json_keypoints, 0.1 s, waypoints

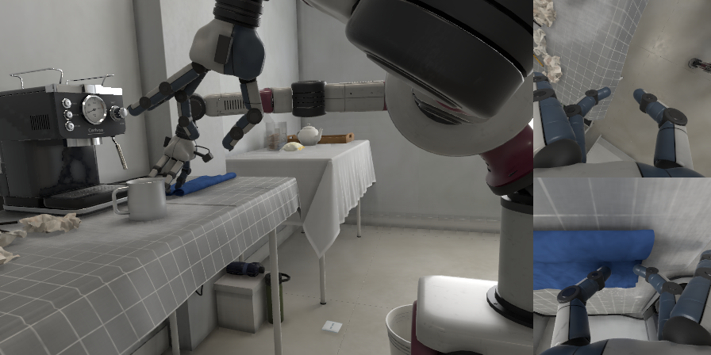R 906 -38 772, 34 5 -94, -8 100 3, 32, tips 0 -25 145, 23 103 129, 0 24 147, -23 103 129. L 520 370 932, 37 -8 -93, -89 -34 -32, 33, tips 0 26 145, 23 -101 131, 0 -24 146, -23 -102 129. Camera 245 823 948, 39 -91 -16, -92 -39 -5
{"right": {"points": [865.6, -44.1, 884.3, 908.3, -63.8, 770.9, 904.1, -12.1, 772.2], "thumb": [0.0, -25.5, 144.8], "index": [23.0, 102.5, 129.1], "middle": [0.0, 24.2, 146.8], "ring": [-23.0, 102.7, 128.9]}, "left": {"points": [475.6, 380.5, 1043.0, 496.3, 361.4, 923.5, 542.8, 379.2, 940.2], "thumb": [0.0, 25.8, 144.8], "index": [23.0, -101.0, 130.6], "middle": [0.0, -24.4, 146.3], "ring": [-23.0, -102.5, 129.3]}}

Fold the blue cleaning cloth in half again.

{"right": {"points": [865.9, -44.0, 882.9, 908.0, -58.6, 769.6, 904.7, -16.9, 770.7], "thumb": [0.0, -20.5, 144.8], "index": [23.0, 103.8, 128.2], "middle": [0.0, 19.2, 146.8], "ring": [-23.0, 102.3, 129.1]}, "left": {"points": [476.2, 380.0, 1042.8, 497.0, 360.9, 923.2, 543.7, 378.7, 940.2], "thumb": [0.0, 25.8, 144.6], "index": [23.0, -102.5, 128.9], "middle": [0.0, -24.5, 146.2], "ring": [-23.0, -102.9, 128.9]}}
